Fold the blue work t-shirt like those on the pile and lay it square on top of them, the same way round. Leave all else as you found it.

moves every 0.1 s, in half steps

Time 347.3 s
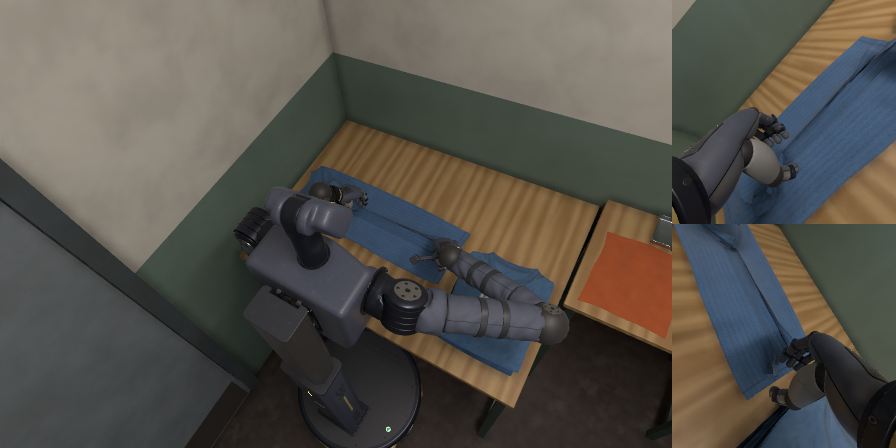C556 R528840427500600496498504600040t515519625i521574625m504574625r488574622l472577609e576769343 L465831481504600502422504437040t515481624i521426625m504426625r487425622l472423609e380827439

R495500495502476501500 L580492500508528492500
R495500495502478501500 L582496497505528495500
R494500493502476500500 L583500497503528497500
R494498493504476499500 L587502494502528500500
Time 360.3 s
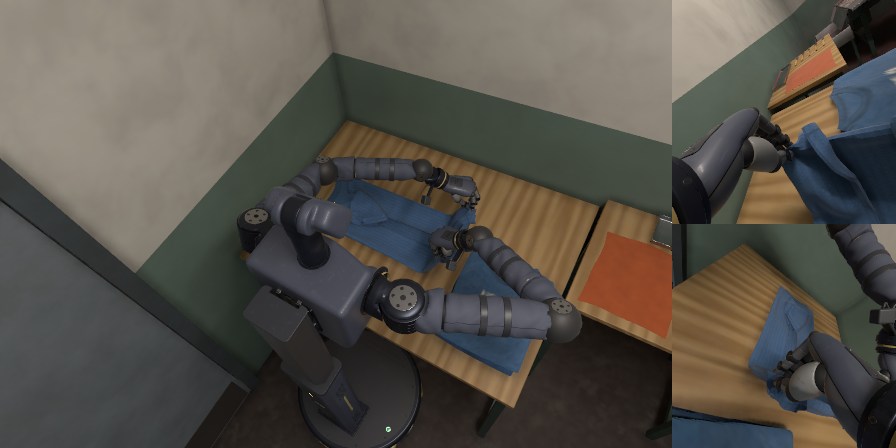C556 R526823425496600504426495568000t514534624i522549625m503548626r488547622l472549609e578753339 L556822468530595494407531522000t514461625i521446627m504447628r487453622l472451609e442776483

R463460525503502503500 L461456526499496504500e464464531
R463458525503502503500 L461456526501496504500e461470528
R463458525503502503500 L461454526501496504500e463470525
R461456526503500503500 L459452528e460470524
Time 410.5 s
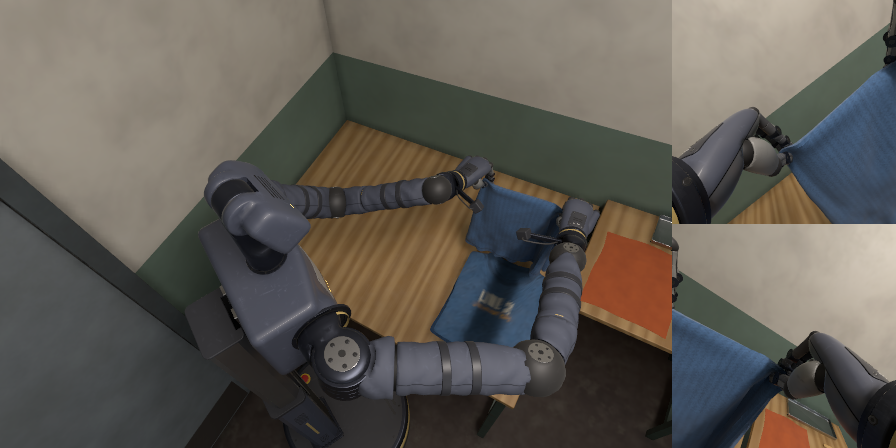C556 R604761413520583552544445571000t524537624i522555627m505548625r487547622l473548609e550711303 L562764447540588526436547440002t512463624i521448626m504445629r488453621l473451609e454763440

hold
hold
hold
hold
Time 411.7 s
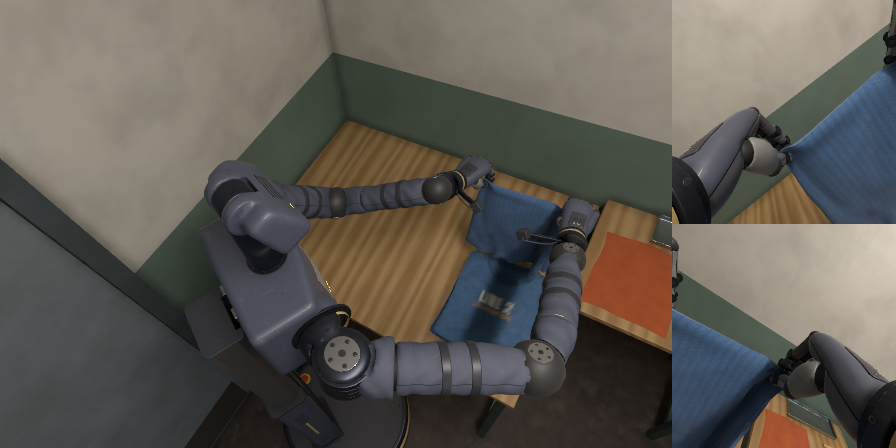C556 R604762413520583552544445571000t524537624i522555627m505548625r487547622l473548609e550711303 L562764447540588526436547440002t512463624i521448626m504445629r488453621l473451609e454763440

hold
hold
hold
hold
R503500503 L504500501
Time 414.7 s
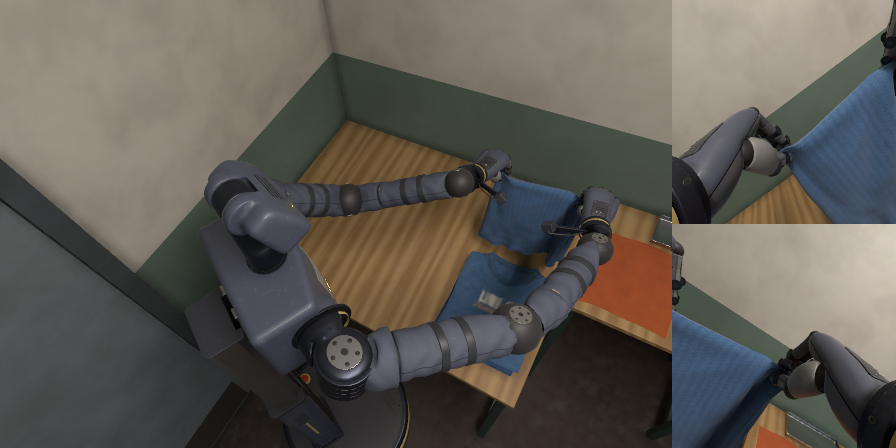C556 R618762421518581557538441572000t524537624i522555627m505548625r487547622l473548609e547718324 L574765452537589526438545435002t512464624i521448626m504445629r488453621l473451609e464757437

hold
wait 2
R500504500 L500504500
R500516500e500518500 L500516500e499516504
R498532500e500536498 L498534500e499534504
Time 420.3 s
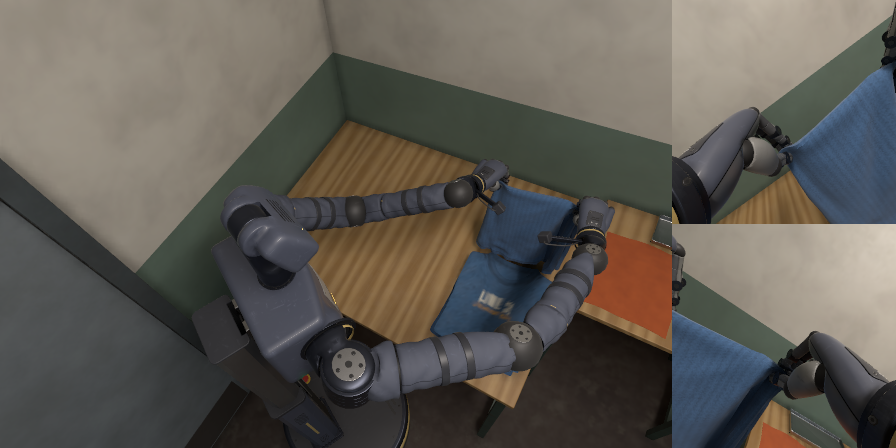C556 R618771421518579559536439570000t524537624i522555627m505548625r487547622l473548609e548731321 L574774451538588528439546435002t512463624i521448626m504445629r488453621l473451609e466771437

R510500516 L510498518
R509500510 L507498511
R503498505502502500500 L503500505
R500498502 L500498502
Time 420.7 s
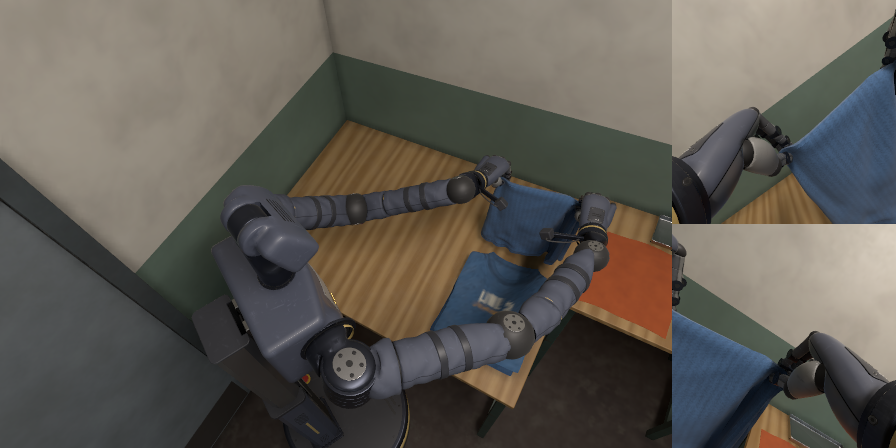C556 R620771424519578560536437569000t524537624i522555627m505548625r487547622l473548609e547733326 L576774454538588528440547435002t512463624i521448626m504445629r488453621l473451609e467770437

hold
hold
hold
hold
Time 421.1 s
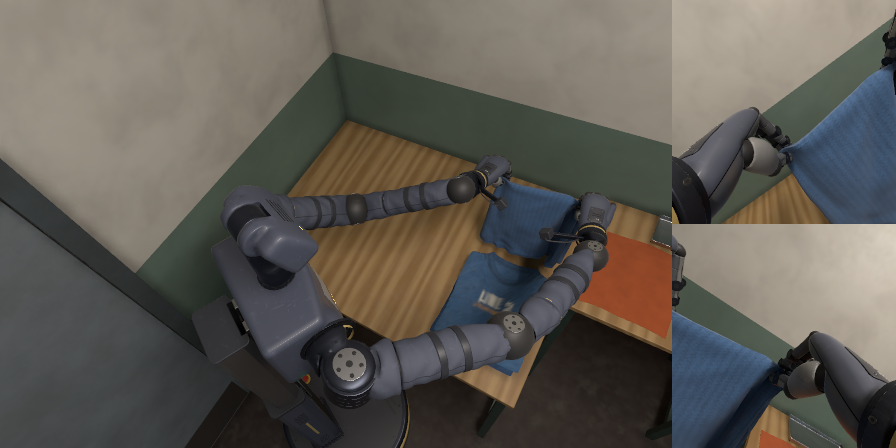C556 R620771424520577560536437569000t524537624i522555627m505548625r487547622l473548609e547733326 L576773454538588528440547435002t512463624i521448626m504445629r488453621l473451609e467770438

hold
hold
hold
hold
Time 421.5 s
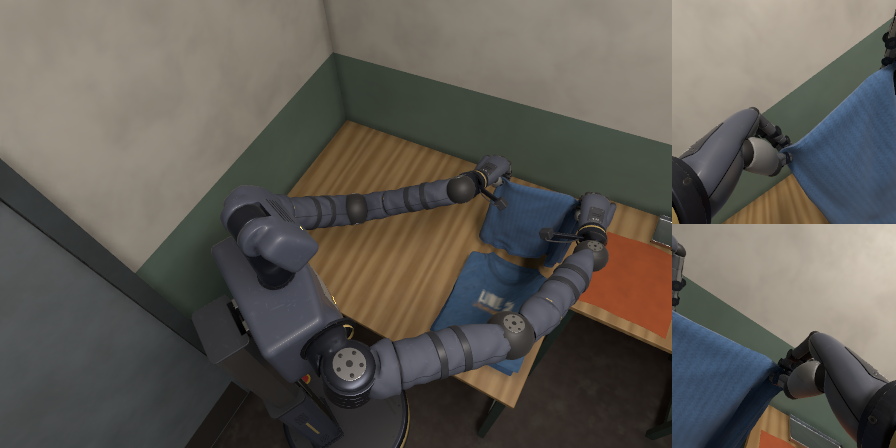C556 R620771424520577560536437569000t524537624i522555627m505548625r487547622l473548609e547733326 L576773454538588528440547435002t512463624i521448626m504445629r488453621l473451609e467770437

hold
hold
hold
hold
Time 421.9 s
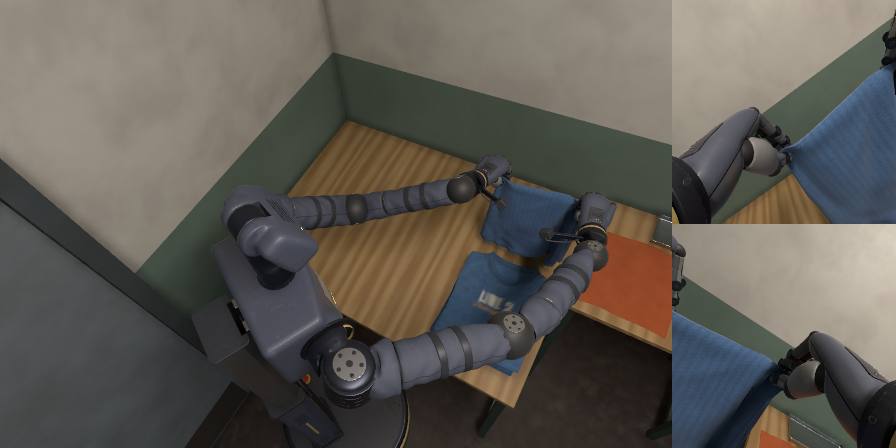C556 R620771424520577560536437569000t524537624i522555627m505548625r487547622l473548609e547733326 L576774454538588528440547435002t512463624i521448626m504445629r488453621l473451609e467770437

hold
hold
hold
hold
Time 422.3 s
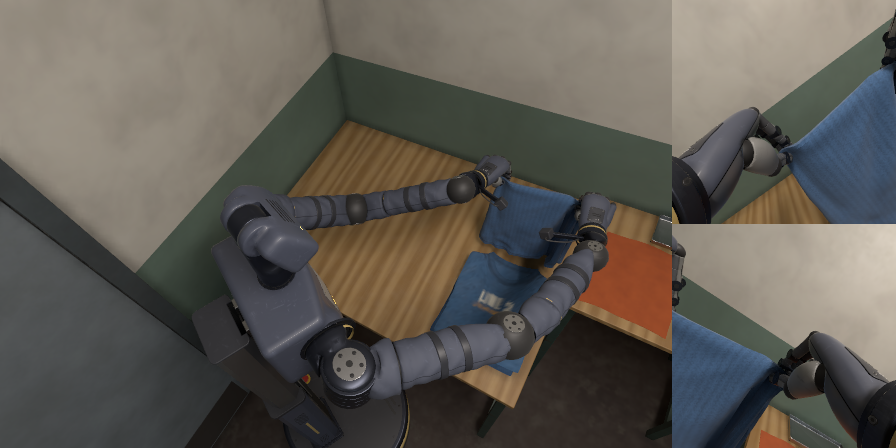C556 R620771424520577560536437569000t524537624i522555627m505548625r487547622l473548609e547733326 L576774454538588528440547435002t512463624i521448626m504445629r488453621l473451609e467770437

hold
hold
hold
hold
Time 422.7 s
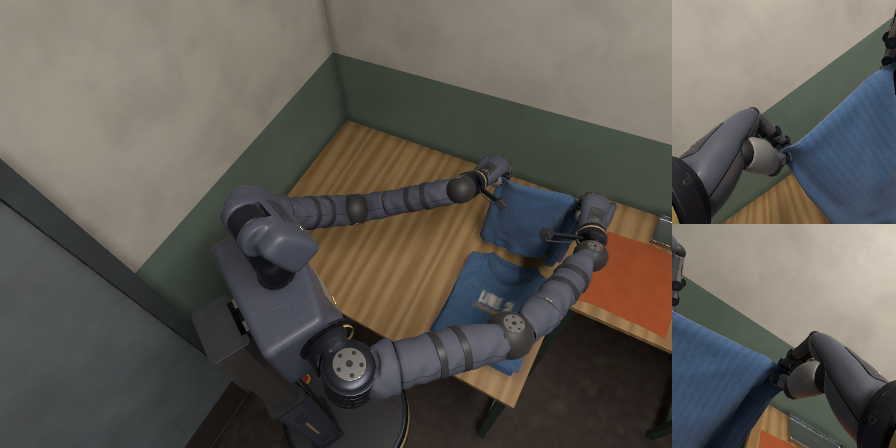C556 R620771424520577560536437569000t524537624i522555627m505548625r487547622l473548609e547733326 L576774454538588528440547435002t512463624i521448626m504445629r488453621l473451609e467770437

R497500495 L495500495
R491500488498500500500 L491500488
R488500482 L488500482
R487500478498500500500 L484502477
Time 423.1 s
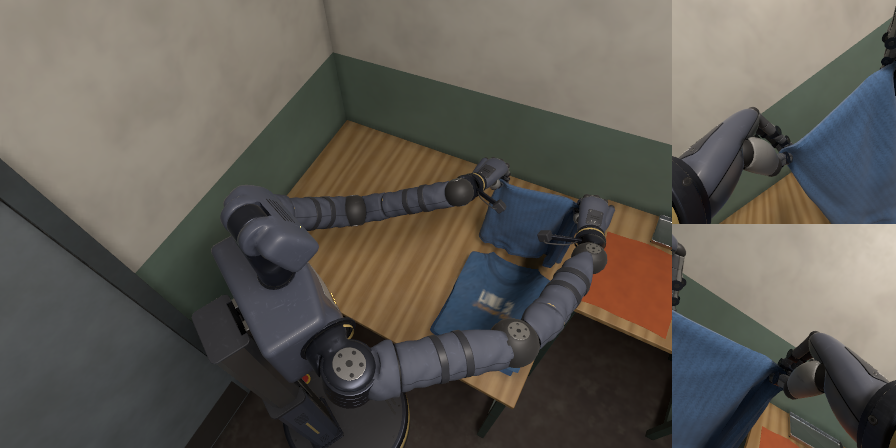C556 R618771422520578559536438570000t524537624i522555627m505548625r487547622l473548609e548732322 L574774452538588528440547435002t512463624i521448626m504445629r488453621l473451609e466771437

R483504473497500503500 L484504475499500502500e492508500
R481506472497500503500 L483506473
R481508472497498503500 L481508474499500502500
R481512472497498503500 L479514470
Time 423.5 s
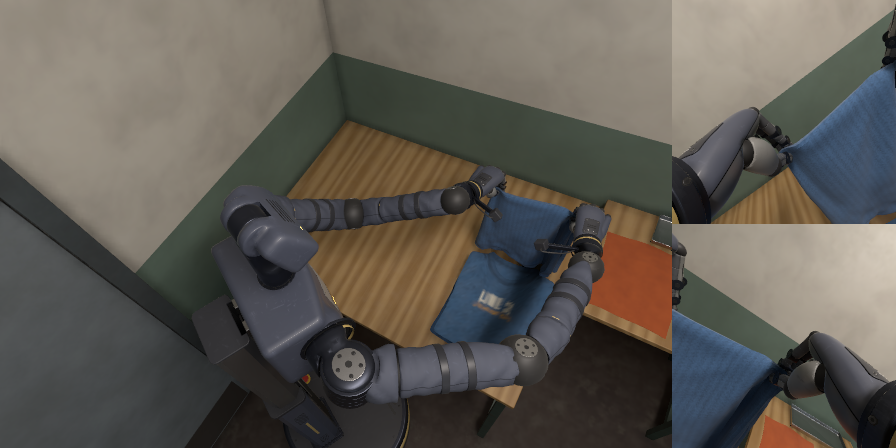C556 R615773415518580557537441572000t524537624i522555627m505548625r487547622l473548609e549730313 L571776446537589527439545435002t512464624i521448626m504445629r488453621l473451609e464773436

R481514472496498501500 L479514470498498500500
R479516472496498501500 L480516470499496502500
R481518472497498503500 L481520472499498502500
R483520471497496503500 L481520474497498503500
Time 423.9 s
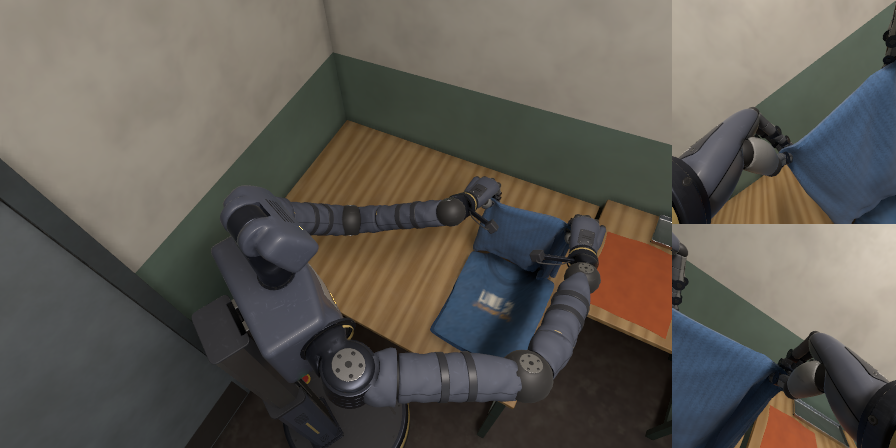C556 R610777409516582556536443574000t524537624i522555627m505548625r487547622l473548609e549730305 L566779440536590527440544433002t512464624i521448626m504445629r488453621l473451609e462777433

R484520475495496503500 L482520476
R484518477 L484518477
R485516481497498503500 L487518480499500502500
R488516482 L488516482
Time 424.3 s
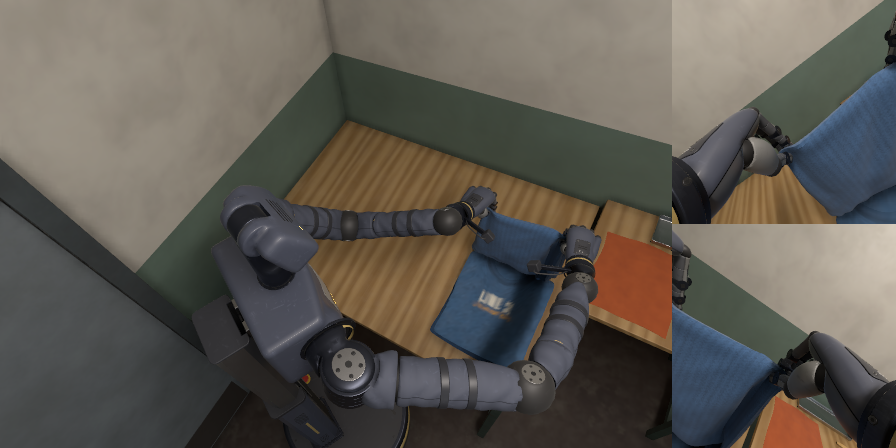C556 R607781405513584553536446576000t524537624i522555627m505548625r487547622l473548609e549730300 L563783435534590526439542432002t512464624i521448626m504445629r488453621l473451609e460780430

R490512486498498500500 L490512486498498500500
R493512489496498501500 L491510490498498500500
R497506495
hold
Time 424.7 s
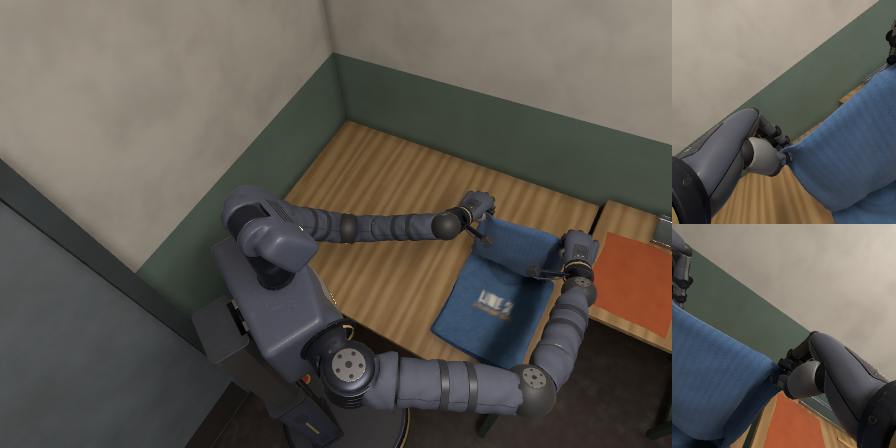C556 R606783403513584552535447577000t524537624i522555627m505548625r487547622l473548609e549730298 L562785433534591525440541431002t512464624i521448626m504445629r488453621l473451609e459781429

L500500500
hold
hold
hold
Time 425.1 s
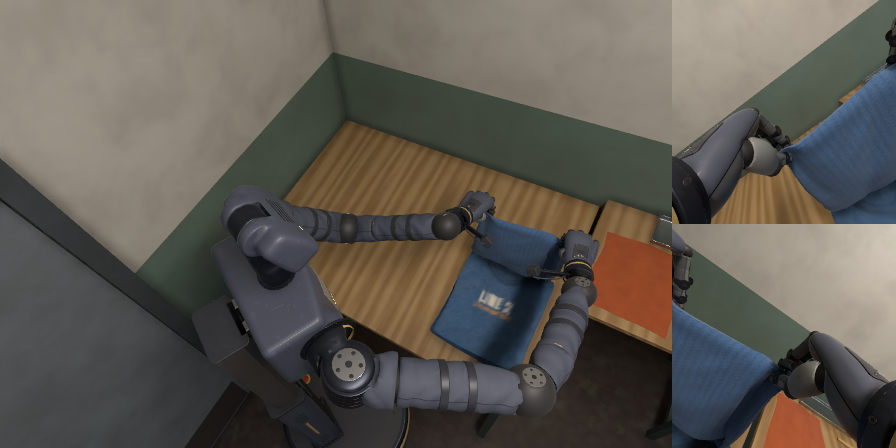C556 R606783403513584552535447577000t524537624i522555627m505548625r487547622l473548609e549730298 L562785433534591525440541431002t512464624i521448626m504445629r488453621l473451609e459781429

hold
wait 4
R498496500500494500500 L500498500
R498490500500490500500 L500496500
R502484501498486500500 L500494500
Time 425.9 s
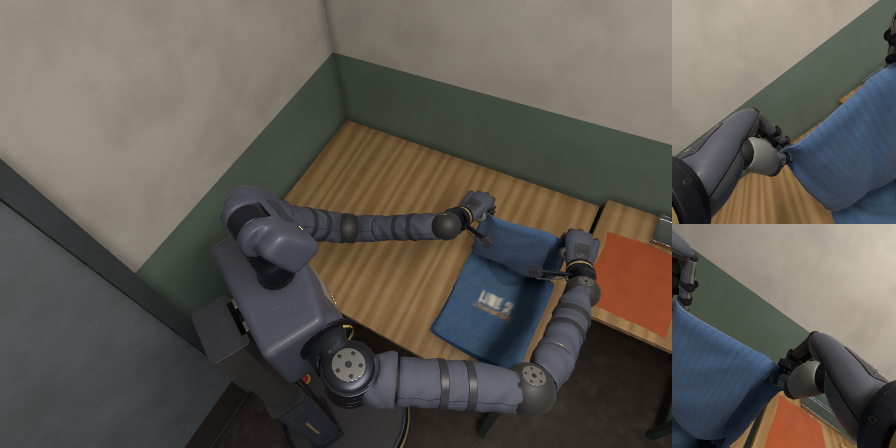C556 R606782403511584552532447579000t524537624i522555627m505548625r487547622l473548609e549730299 L562785433534591525440541431002t512464624i521448626m504445629r488453621l473451609e459781429

R502482501498482500500
R502480501499480502500 L498494500
R502480501499478502500 L498494500
R502478501498478500500 L500494500
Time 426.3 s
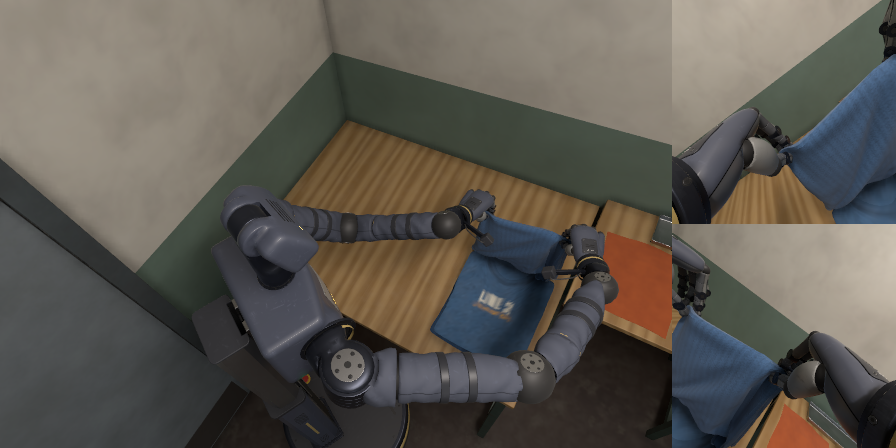C556 R606778403501585552519449584000t524537624i522555627m505547625r487547622l473548609e550728304 L562784433534591525440541431002t512464624i521448626m504445629r488453621l473451609e460781429

R502480501498480500500 L500496500
R502484501498484500500 L500496498
R500488502498488500500 L498496499
hold
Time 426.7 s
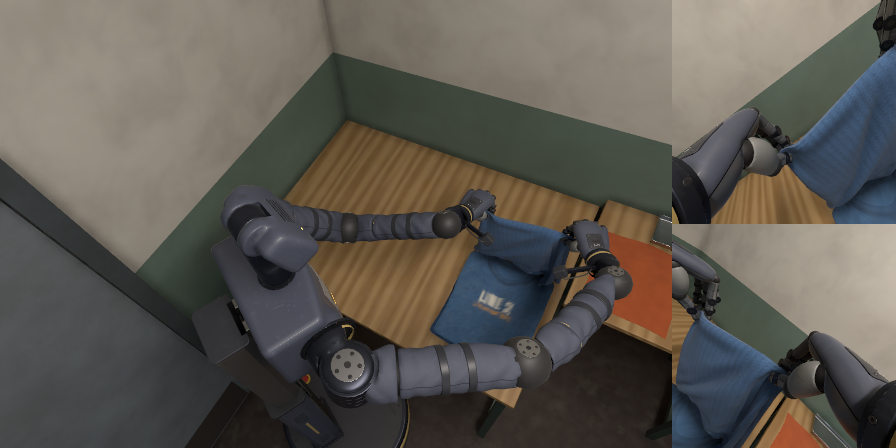C556 R607775404496586551510450586000t525537624i522555627m505547625r487547622l473548609e550727311 L562783433534591525440541431002t512464624i521448626m504445629r488453621l473451609e460781429

hold
hold
L500500500
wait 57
R503496503502500500500 L501494506
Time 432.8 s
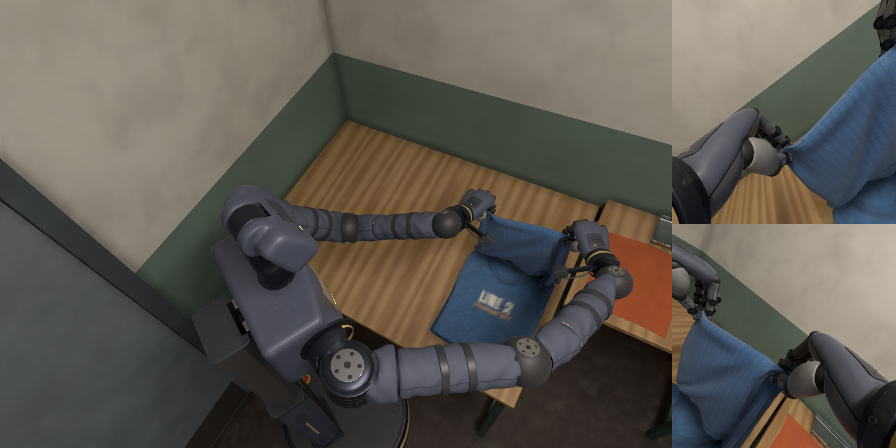C556 R607775404496586551510450586000t525537624i521555627m505547625r487547622l473548609e550727311 L562783433534591525440541431002t512464624i521448626m504445629r488453621l473451609e460781429

R506494509503502497500 L505490511e505490513
R510494514505506495500 L508486517502502500500
R510494518507508494500 L510484518
R511494520509508494500 L513482522501502498500
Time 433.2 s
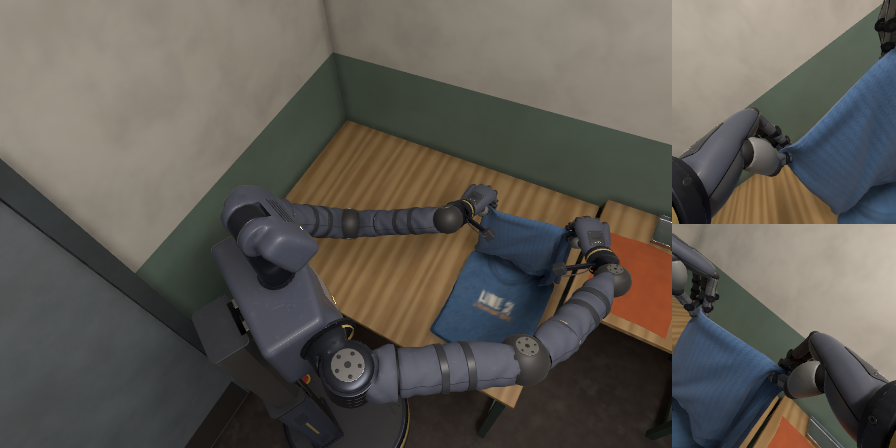C556 R609774407500584554511446584000t525537624i522555627m505547625r487547622l473548609e549728312 L564781436534590526440542432002t512464624i521448626m504445629r488453621l473451609e461778431

R513494522510508491500 L516482523503502497500
R516496525512510491500 L517484527503502497500
R517500527510510491500 L517484529
R517500527510510491500 L517488529501502498500
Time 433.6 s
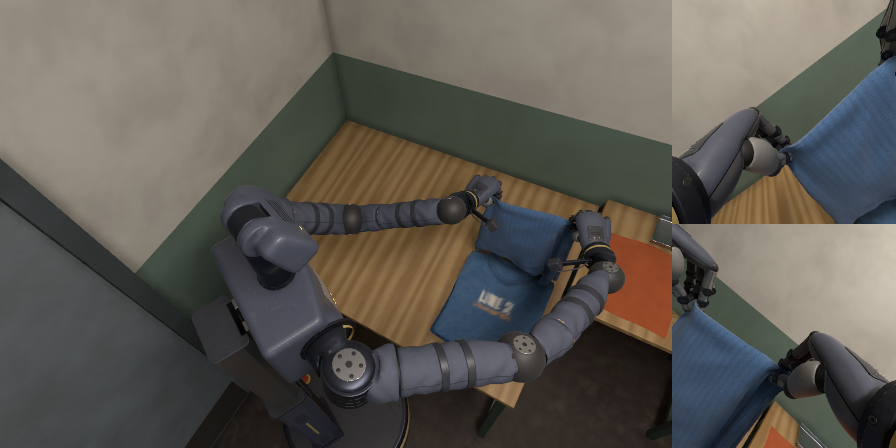C556 R612773412509580560513439578000t525538624i522555627m505547625r487547622l473548609e549732315 L568777441536590527439544434002t512464624i521448626m504445629r488453621l473451609e463776434

R516500525510510491500 L517488527
R514502523508508492500 L514490525
R513502522509506494500 L513492522501502498500
R509502519507504496500 L510494518
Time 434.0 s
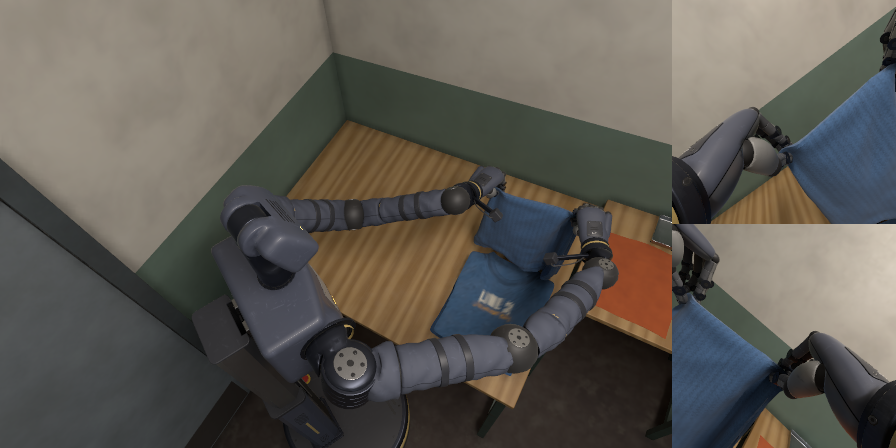C556 R616773417516575564514434573000t525538624i522555627m505547625r487547622l473548609e547736321 L571775447537589527439545435002t512464624i521448626m504445629r488453621l473451609e465773436

R507502513505504497500 L507496513
L504496507
R500498502
R500498500
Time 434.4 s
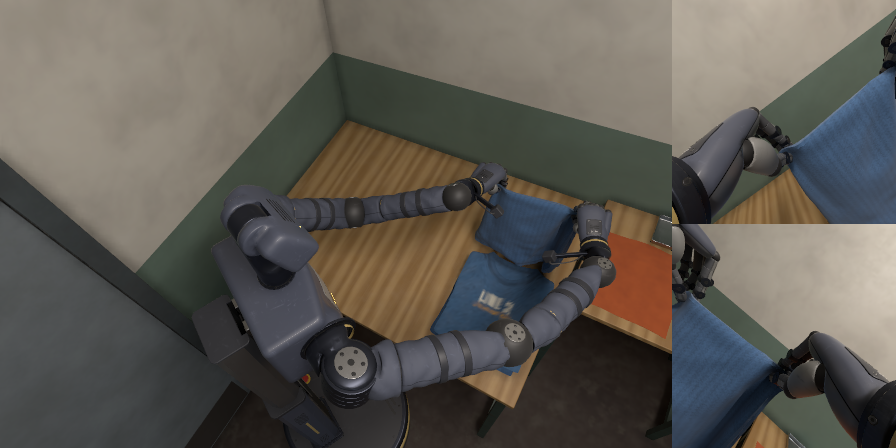C556 R617774419518573566514432572000t525538624i522556627m505548625r487547622l473548609e546738324 L573775449537589527439546435002t512464624i521448626m504445629r488453621l473451609e465772436

hold
hold
hold
hold
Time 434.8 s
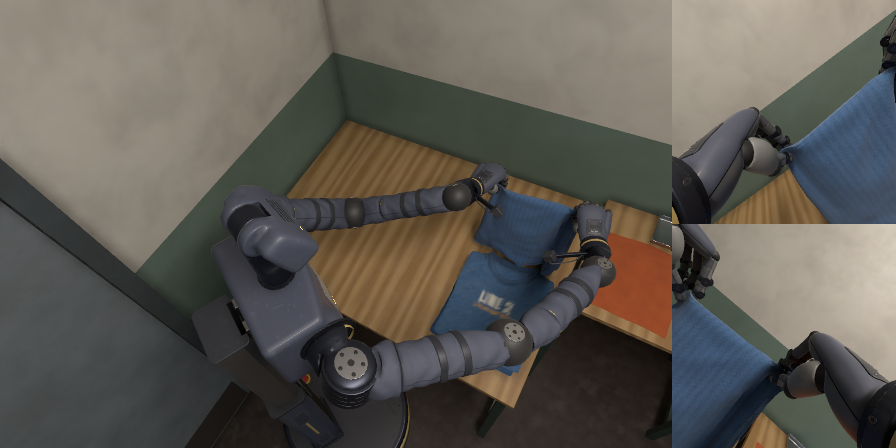C556 R617774419518573566514432572000t525538624i522556627m505548625r487547622l473548609e546738324 L573775449538589527439546435002t512464624i521448626m504445629r488453621l473451609e465773436

hold
hold
hold
hold
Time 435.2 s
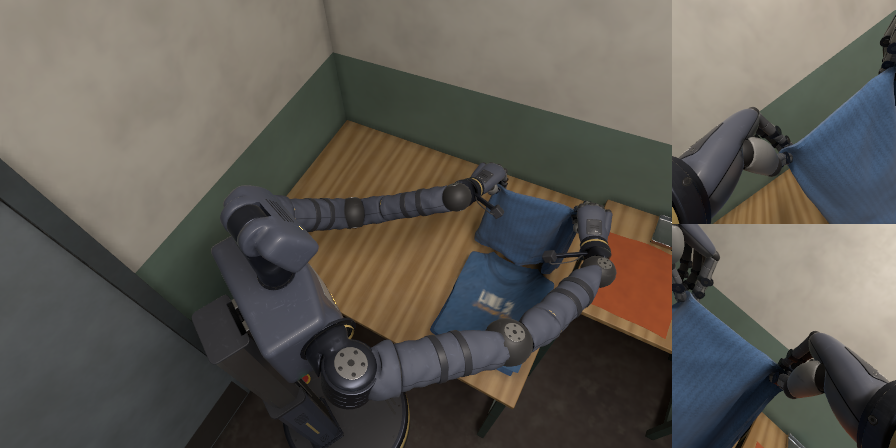C556 R617774419518573566514432572000t525538624i522556627m505548625r487547622l473548609e546738324 L573775449538589527439546435002t512464624i521448626m504445629r488453621l473451609e465773436

hold
hold
hold
hold
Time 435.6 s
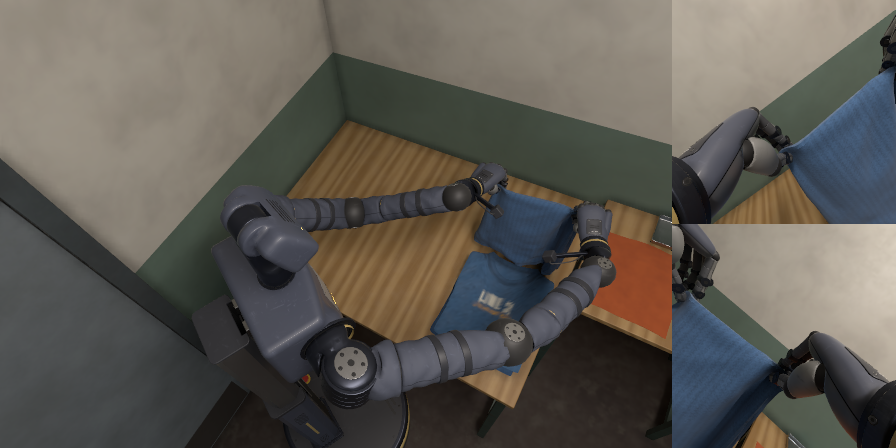C556 R617774419518573566514432572000t525538624i522556627m505548625r487547622l473548609e546738324 L573775449538589527439546435002t512464624i521448626m504445629r488453621l473451609e465773436

hold
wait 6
R497502495498498500500 L495502495
R494506491494498501500 L491506490
R490508486493496504500 L488510484499500502500
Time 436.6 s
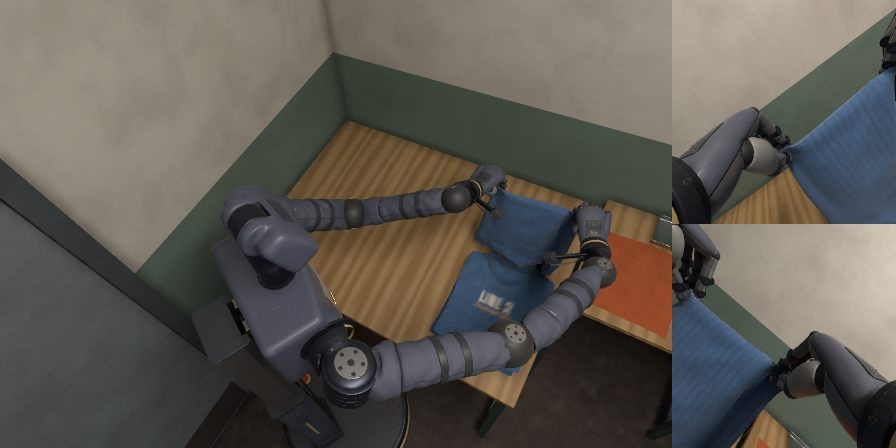C556 R616775418517575564514434574000t525538624i522556627m505548625r487547622l473548609e547737323 L572776448537589527439545435002t512464624i521448626m504445629r488453621l473451609e464773436

R486510483491494504500 L485510481
R486514477489492507500 L485512479498500500500
R484514477489490507500 L484514477498500500500
R484516475488490509500 L481516474499500502500
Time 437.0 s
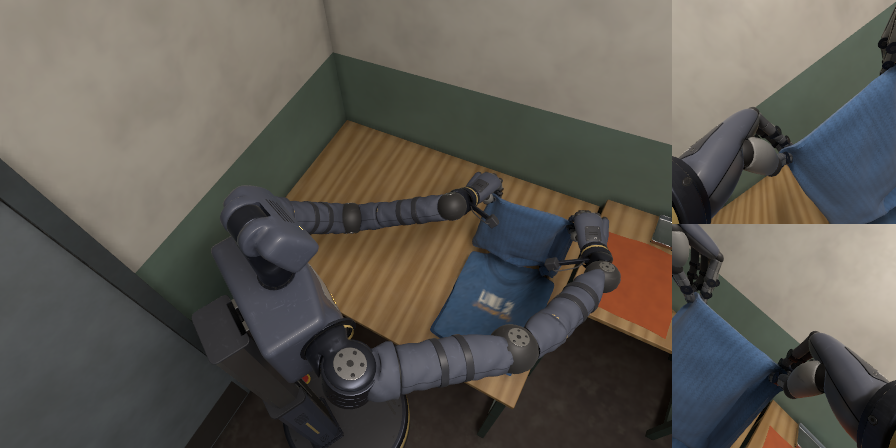C556 R613778413510580559512440579000t525538624i522555627m505547625r487547622l473548609e548735320 L568779443536589526439544434002t512464624i521448626m504445629r488453621l473451609e463776434

R484516475488490509500 L481518472499498502500e490512494
R483518473488492509500 L481520472
R483518473490494509500 L482520476499498502500
R482518476491496506500 L484518475499498502500
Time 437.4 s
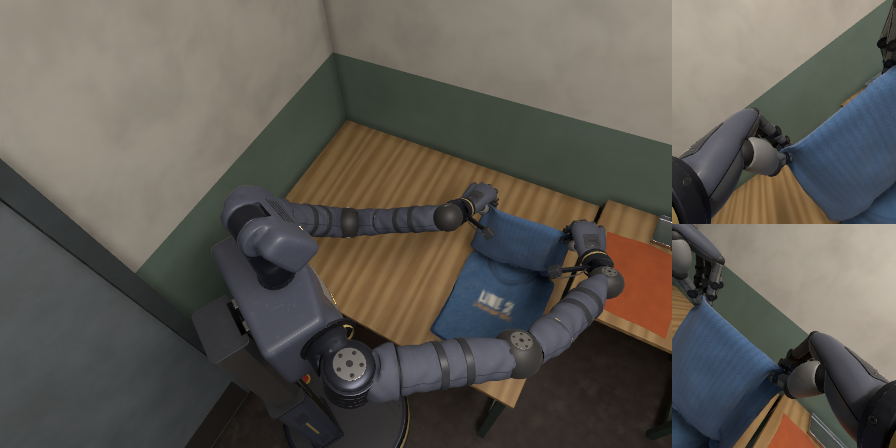C556 R609782408501585553511448584000t525538624i522555627m505547625r487547622l473548609e548734317 L564783437535590525439542433002t512464624i521448626m504445629r488453621l473451609e460779432

R484516477491496506500 L486518475498498500500
R485514479 L487518478498498500500
R488514482495498503500 L488516484
R489512486 L489512486499498502500
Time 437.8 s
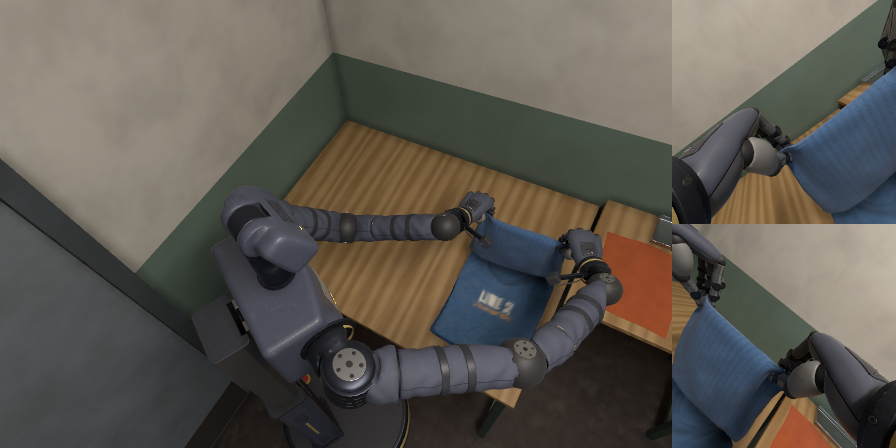C556 R606786403498587548511452587000t525537624i522555627m505547625r487547622l473548609e549733312 L562787433534591525440541432002t512464624i521448626m504445629r488453621l473451609e459782430

R491508490497500503500 L491508490
R496504493
hold
L500500500
hold
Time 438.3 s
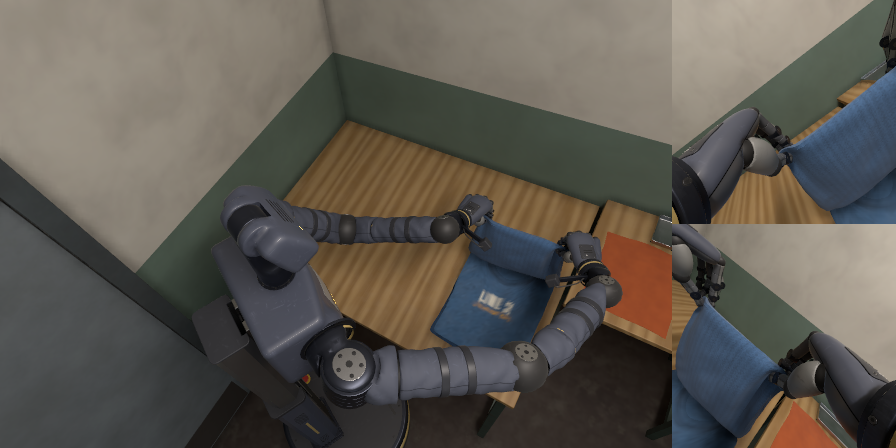C556 R606787402497588548512453587000t525537624i522555627m505547625r487547622l473548609e549732310 L561788432533591525440541431002t512464624i521448626m504445629r488453621l473451609e458782429

hold
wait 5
R495504495 L495504495
R491510490 L491510490
R490514484 L488514484
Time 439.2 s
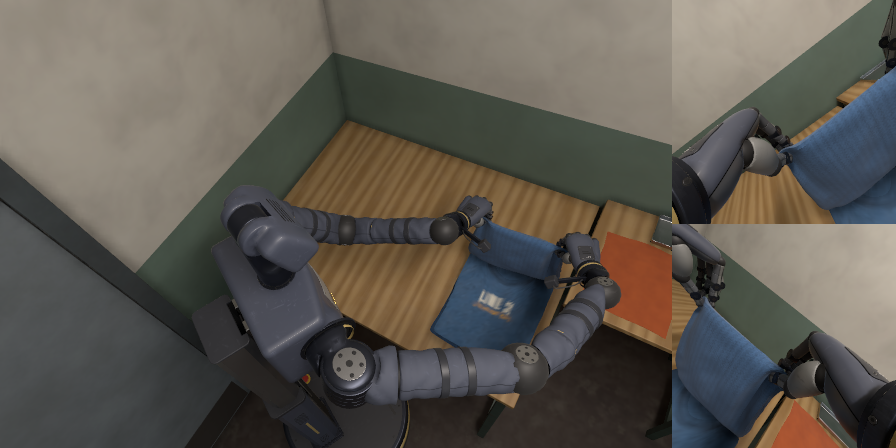C556 R605787401497588548512453587000t525537624i522555627m505547625r487547622l473548609e549733309 L561789431533591525440541431002t512464624i521448626m504445629r488453621l473451609e457783428

R487514480 L488516482501500498500
R485518479502500500500 L487520478
R484522477502502500500 L484522477
R481526474 L484524475502500500500
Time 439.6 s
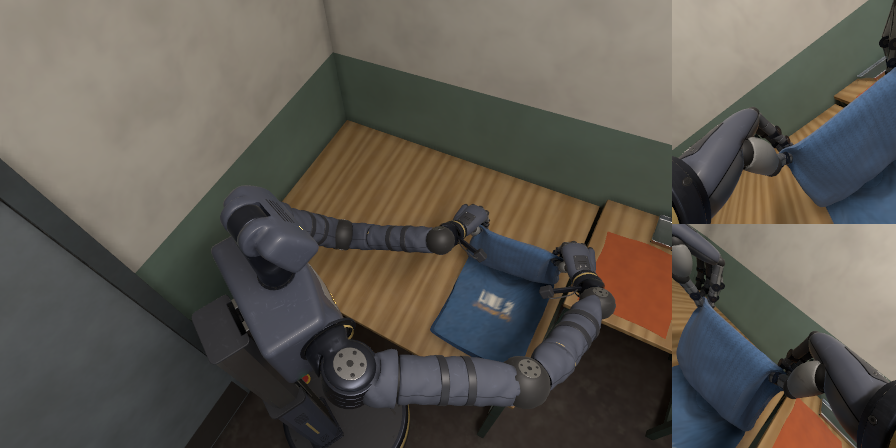C556 R602791397498588548512452587000t525537624i522555627m505547625r487547622l473548609e549735302 L558793427534591525440542432002t512464624i521448626m504445629r488453621l473451609e455786426

R481526472502502500500 L481526472
R480528470 L480528470501502498500
R478532468502502500500 L478532468501502498500
R476534467502502501500 L476534469e478514493
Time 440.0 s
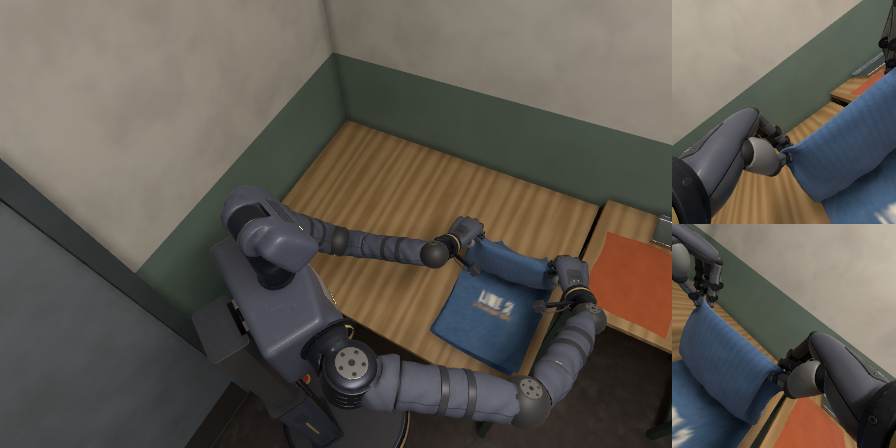C556 R598798390499587550513451586000t525537624i522555627m505547625r487547622l473548609e547738294 L554799420535590527440544433002t512464624i521448626m504445629r488453621l473451609e450789423

R476534467502502501500 L476534467501500498500
R477536464502502500500 L478536466503502497500
R477538464502502500500 L477538464503502497500
R475538463504504499500 L475538465503502497500
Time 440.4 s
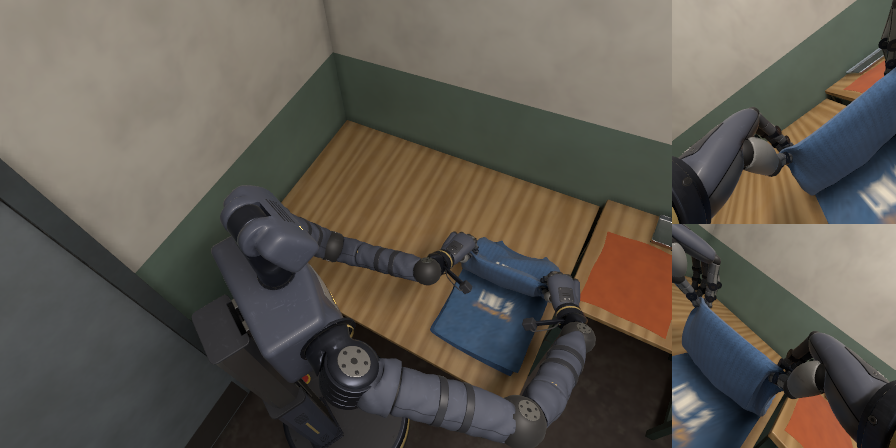C556 R593806383500586551514450585000t525537624i522555627m505547625r487547622l473548609e544742286 L549807413537588528440546434002t512464624i521448626m504445629r488453621l473451609e446793421

R475540463 L475538465503502497500
R475542463502502500500 L475540465503502497500
R475540465504504501500 L475542463503502495500
R475542463504504501500 L475542463505504495500e479510491
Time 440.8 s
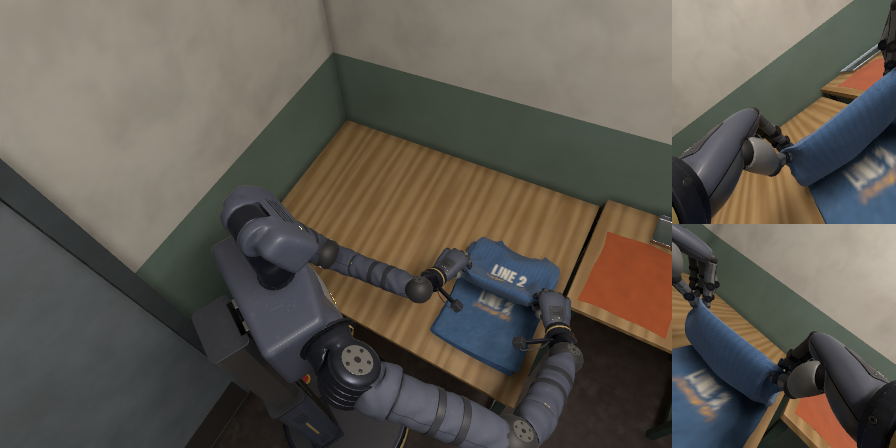C556 R588814375502585553517447583000t525537624i522555627m505547625r487547622l473548609e540748279 L544816405540587530441549436002t512463624i521448626m504445629r488453621l473451609e440796417

R475542463504504499500 L475540465505504495500
R475540465504504499500 L476540467505504495500
R476540467504504499500 L476540467505504495500
R478538466504504499500 L476538467505504497500
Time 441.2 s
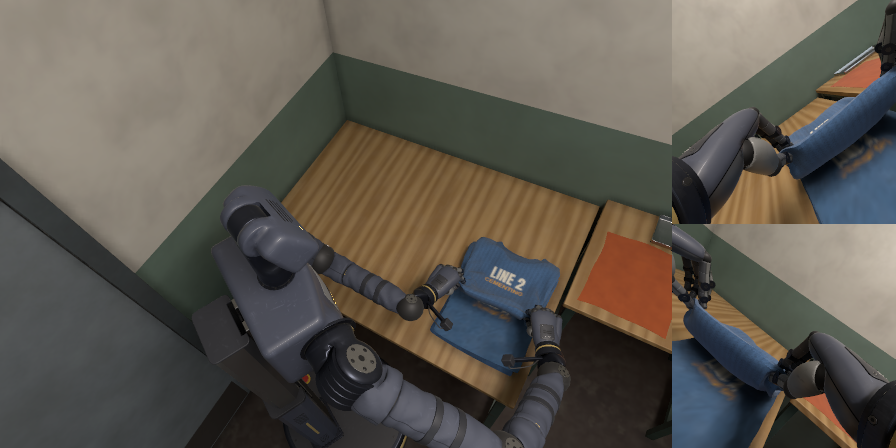C556 R583823368504583556519445581000t525538624i522555627m505547625r487547622l473548609e534754273 L539824398544584532441554440002t512463624i521448626m504445629r488453621l473451609e436797414

R478538466504504499500 L478538466503504497500
R478538468 L480536470503504495500
R479536470502502500500 L479536472503504495500
R481534472504504499500 L479532474503504497500
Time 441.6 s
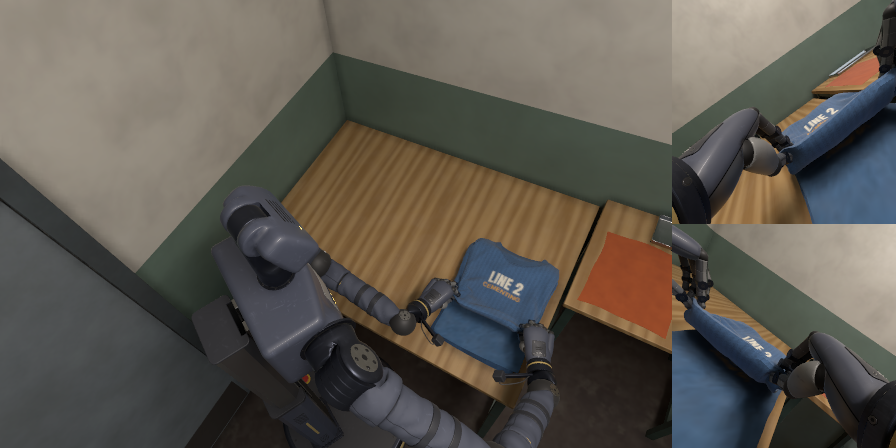C556 R578831361506582557520443580000t525538624i522555627m505547625r487547622l473548609e530759269 L535832391548581533441558443002t512463624i521448626m504445629r488453621l473451609e433799411

R481530474 L481530474
R482528476502502500500 L484528475501502498500
R484526477502502500500 L485524479501504498500e499500494
R487524478502504500500 L487522480e504498499
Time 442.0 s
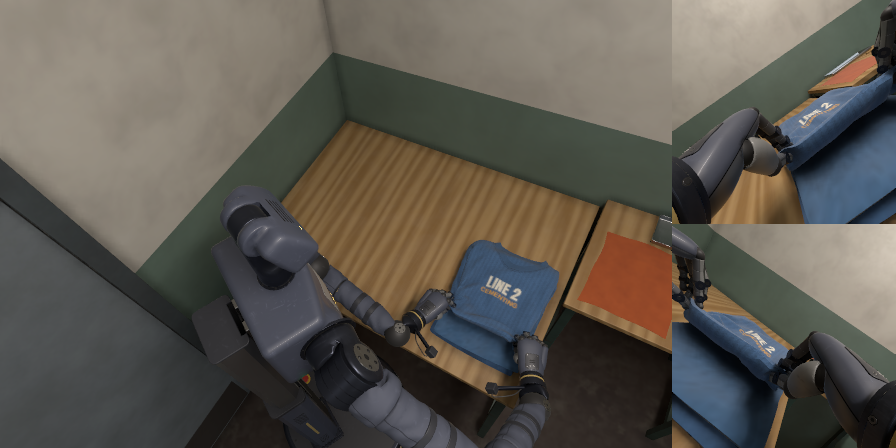C556 R575837356507581559521441578000t525538624i522555627m505547625r487547622l473548609e526762267 L531837387549580534441559445002t512463624i521448626m504445629r488453621l473451609e432799408

R488522482 L488520484500502500500e506498501
R489518486502502500500 L490516486e508498500
R491512490 L491512490502502500500e507498503
R496508493 Le505498503
